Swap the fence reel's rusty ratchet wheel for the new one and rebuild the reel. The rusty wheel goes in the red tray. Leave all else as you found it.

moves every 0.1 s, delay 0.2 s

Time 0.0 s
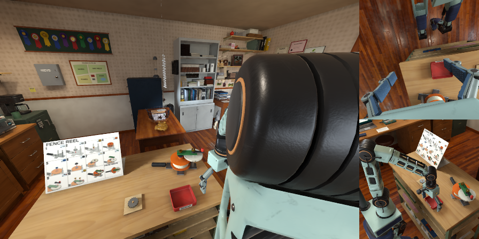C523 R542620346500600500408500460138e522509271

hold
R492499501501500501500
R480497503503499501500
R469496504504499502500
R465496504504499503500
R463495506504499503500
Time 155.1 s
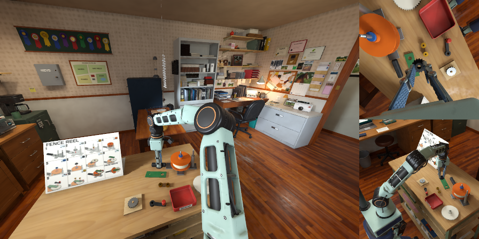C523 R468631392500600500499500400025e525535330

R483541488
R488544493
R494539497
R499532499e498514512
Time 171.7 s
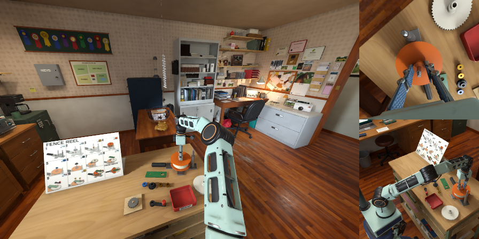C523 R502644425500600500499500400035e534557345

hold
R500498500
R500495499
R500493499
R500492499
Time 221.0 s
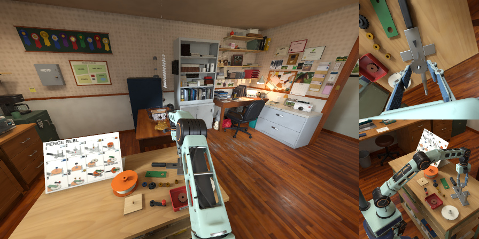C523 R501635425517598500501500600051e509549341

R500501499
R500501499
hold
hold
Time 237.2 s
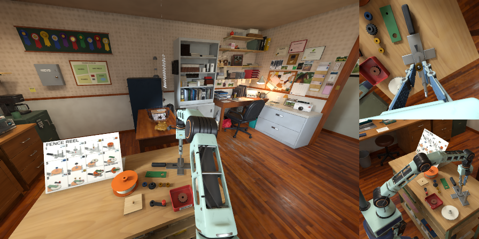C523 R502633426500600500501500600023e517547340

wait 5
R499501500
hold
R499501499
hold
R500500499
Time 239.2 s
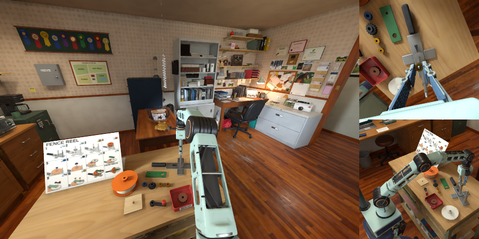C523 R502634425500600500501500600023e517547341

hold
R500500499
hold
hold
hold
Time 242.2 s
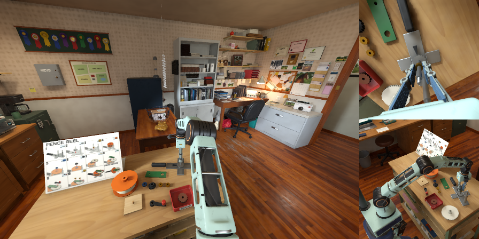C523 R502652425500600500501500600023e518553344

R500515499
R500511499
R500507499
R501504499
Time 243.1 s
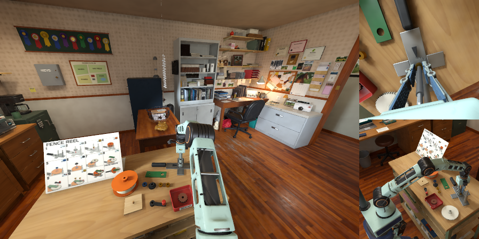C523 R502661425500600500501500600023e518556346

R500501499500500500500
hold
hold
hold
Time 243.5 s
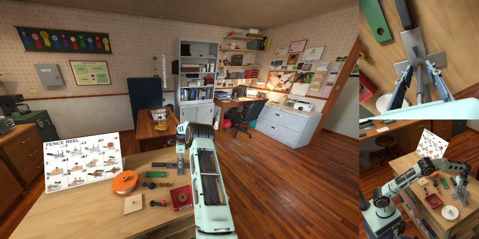C523 R502661425500600500501500600044e518556346

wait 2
R500489501
R500476501500500500504
R499461501
R499452499500500500504
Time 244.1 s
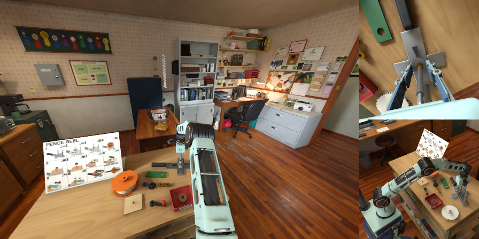C523 R502659425500600500501500600044e518555345

R500448499
R501449499
R500456500
R500464500
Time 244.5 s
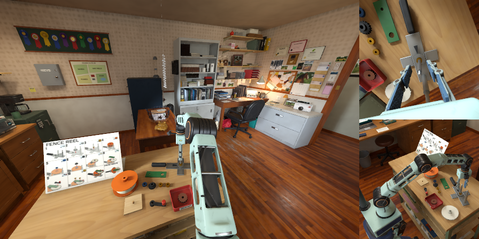C523 R501640425500600501501499600050e517548341

R500474500
R500482500499500500505
R500491501
hold
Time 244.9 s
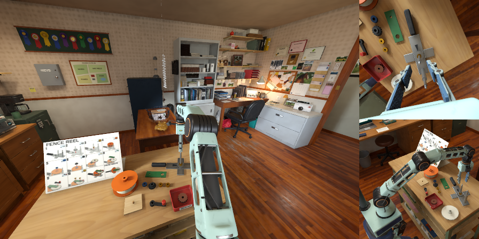C523 R502624425500600500501500600050e517544339

R500501500500500500497
hold
hold
hold
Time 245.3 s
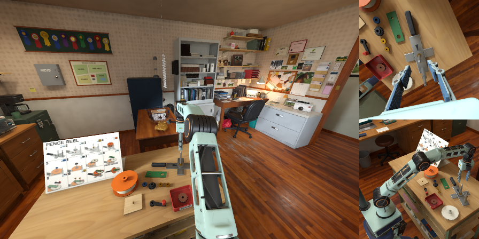C523 R502621425500600500501500600052e516545339

hold
hold
R491500495e500497498
R479500490e496493494
R467500485
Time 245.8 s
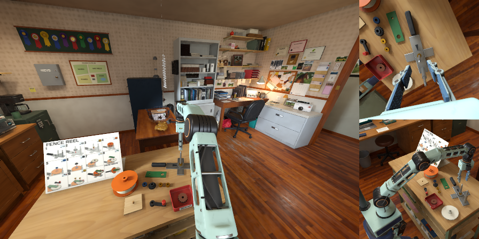C523 R501621425500600500501500600052e516545339

R459500481
R456501478
R457502478
R458504478
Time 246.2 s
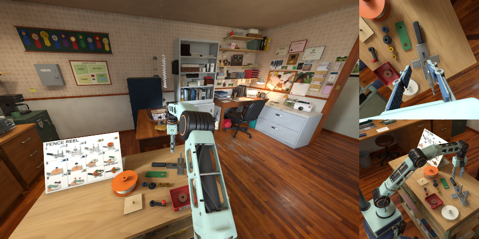C523 R484621417500600500501500600052e510539334

R458504479
R457504479
R456504480
R457504480e484501496
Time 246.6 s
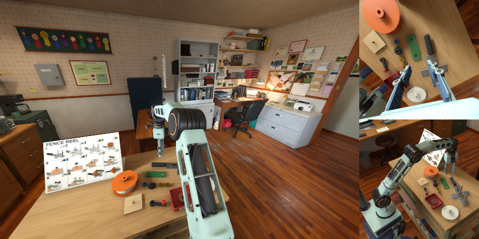C523 R466623407500600500501500600052e503536329

R458505481e485502497
R457506481e482503497
R454507479
R453509479
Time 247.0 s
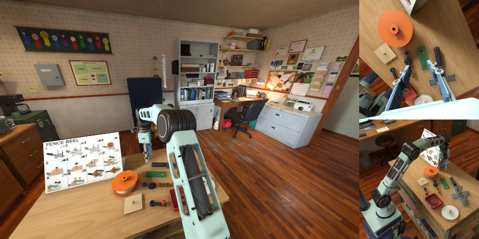C523 R447625399500600500501500600052e495537328

R453512480
R455517481
R460521482
R468528485
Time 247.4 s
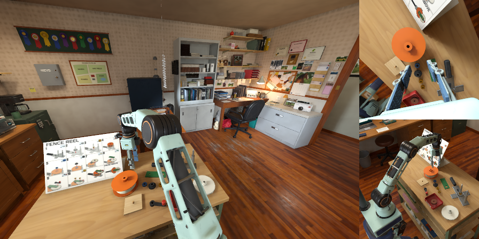C523 R429630391500600500501500600052e487540326

R476534489
R486534495
R494530499e496512507
R499524499
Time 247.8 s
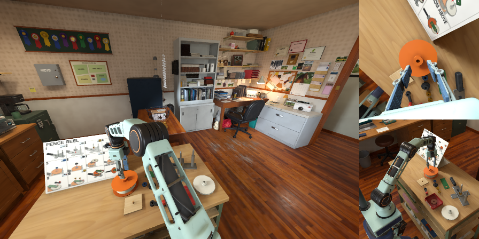C523 R416642385500600500501500600052e478546327

R500517500
R500508500
hold
R500500500
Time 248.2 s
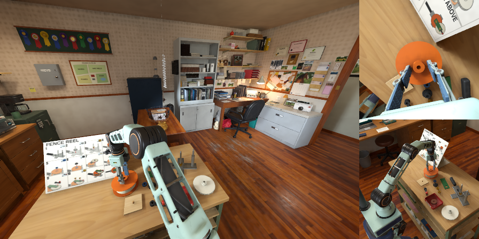C523 R415652385500600500501500600052e476551329

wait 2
R500500500500500500503
R500500499
R500500499500500500470
hold
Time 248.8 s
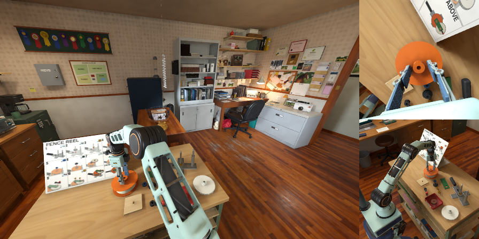C523 R415652385500600500501500600052e476551329

hold
hold
hold
hold
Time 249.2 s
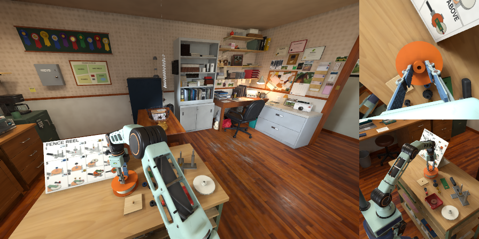C523 R415652385500600500501500600035e476550329

hold
hold
R500489500
R500477500
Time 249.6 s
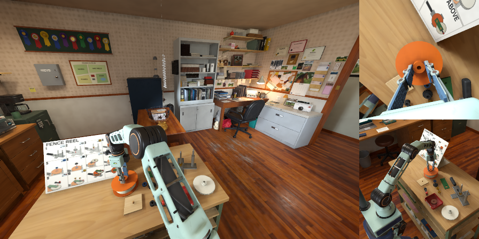C523 R415652385500600500501500600035e476550329

R502464501
R506458502
R513456506
R521458509
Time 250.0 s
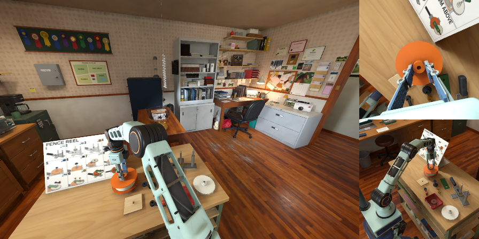C523 R416644384500600500501500600035e477547327

R529461512
R534464515
R537471517e522490502
R538479519e522493504
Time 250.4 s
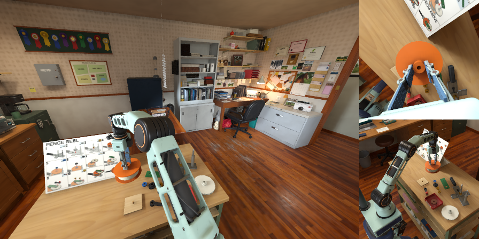C523 R424626388500600500501500600035e483540325

R539487518
R540491517
R541493518
R541494519
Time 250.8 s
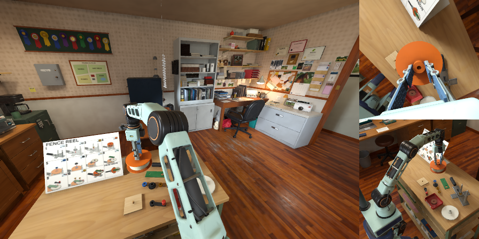C523 R441617396500600500501500600035e493536325

R541494521
R542494522
R543494522
R544494521
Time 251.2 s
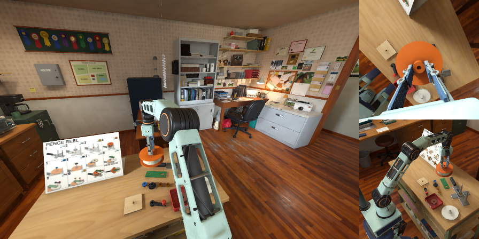C523 R458614404500600500501500600035e500535327

R543495522
R543496522
R543499521e518510512
R541501518e519510511
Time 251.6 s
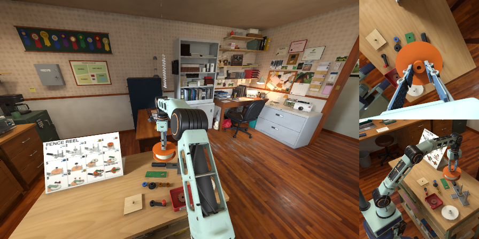C523 R477612414500600500501500600035e507538332

R536502515
R530503512
R522503509
R515501506
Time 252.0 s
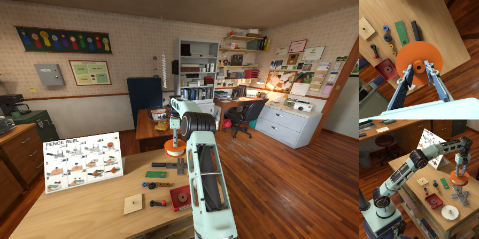C523 R495613422500600500501500600035e514542337

R508499503
hold
hold
hold
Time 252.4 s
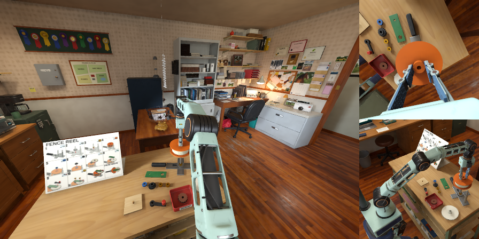C523 R502614425500600500501500600035e517545339

hold
hold
R499498499
hold
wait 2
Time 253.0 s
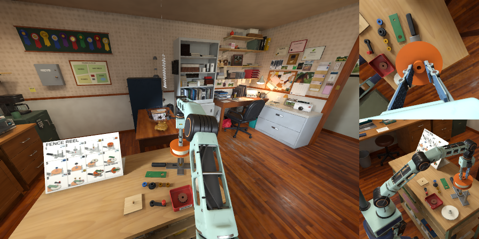C523 R502614425500600500501500600035e517544338

R500500500
R501502501
R501504500
R501505500
R500505499
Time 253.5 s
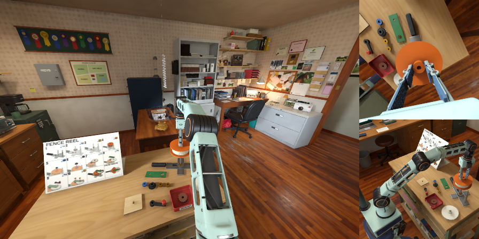C523 R502615425500600500501500600035e517545339

R500505500
R500504500
R500503499
R500502499
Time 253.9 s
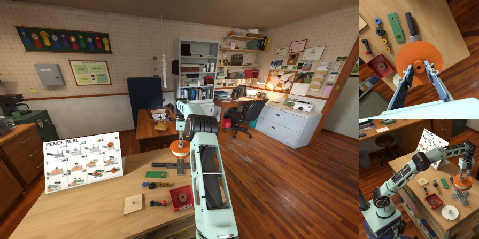C523 R502618425500600500501500600035e517545339

R500500500
hold
hold
hold
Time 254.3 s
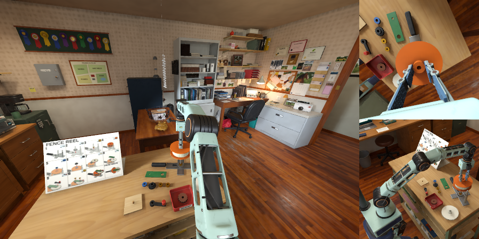C523 R502619425500600500501500600035e517545339

R500499500
R500500500
R500501500
R501501500
R501501500
hold
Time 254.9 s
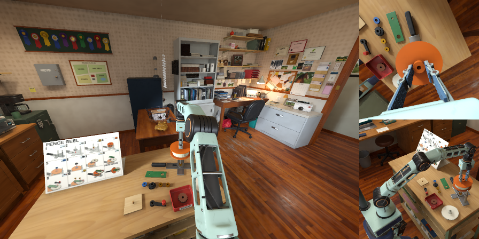C523 R502620425500600500501500600035e517545339

R500500500
hold
hold
hold
hold
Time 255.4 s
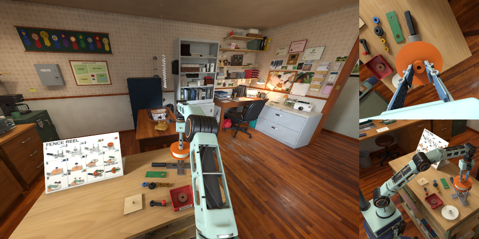C523 R502621426500600500501500600035e517545339

R500500499
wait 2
R499501500
hold
R499501499
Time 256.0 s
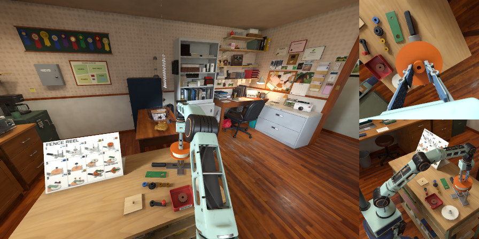C523 R502621426500600500501500600035e517545339

hold
hold
R500501499
hold
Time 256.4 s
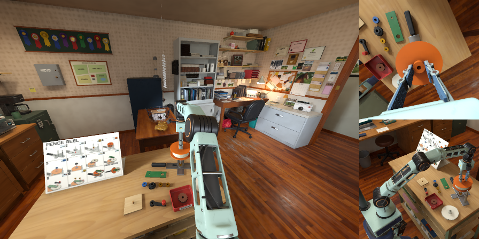C523 R502621426500600500501500600035e517545339

hold
hold
R501498500
R501497501
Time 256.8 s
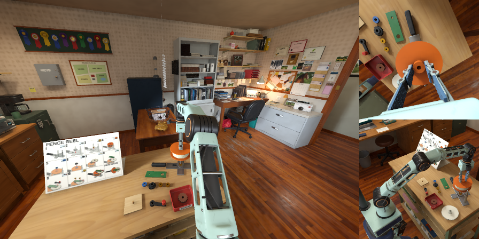C523 R502622425500600500501500600035e517545339

hold
hold
R499498500
hold
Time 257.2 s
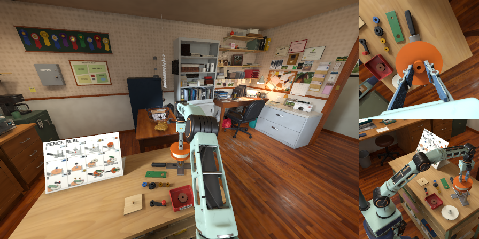C523 R502622425500600500501500600035e517545339

R499498500
R499498499
hold
hold
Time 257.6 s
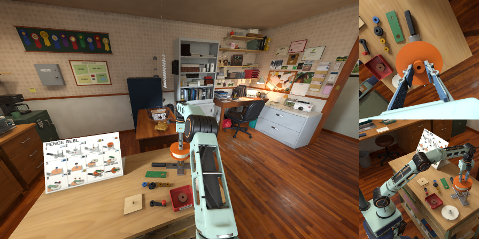C523 R502622425500600500501500600035e517545339

R501499499
hold
R501499500
hold
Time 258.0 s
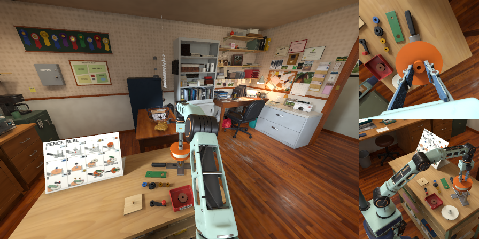C523 R502622425500600500501500600035e517545339

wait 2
R500499500
R500500500
R500500500
R500500500
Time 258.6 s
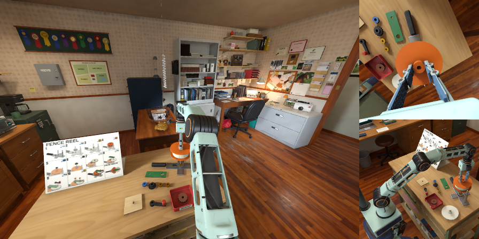C523 R502622425500600500501500600035e517545339

R500500500
hold
hold
R501499500
